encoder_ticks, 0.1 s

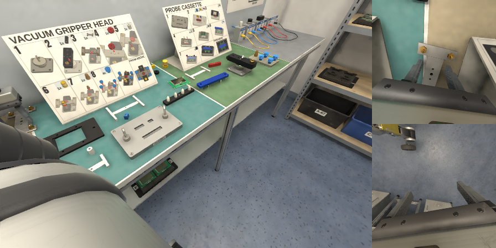R joints -6 122 7 114 -60 78 -79, 350 -370 206, 0 0 -100, 97 24 0, 110. L joints 110 113 -111 50 -94 83 -171, 76 763 22, 0 0 -100, -94 33 0, 56. Torso joints 406. Base. Head 36 46. Camera 105 48 430, 56 41 -72, 59 -80 0
1985,3435,2128,3349,1363,2933,1149,110,3294,3337,781,2617,980,2988,106,56,406,0,0,2048,2462,2570

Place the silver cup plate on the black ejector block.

1985,3435,2128,3349,1363,2933,1149,110,3302,3336,762,2616,986,2978,107,56,406,0,0,2048,2461,2570
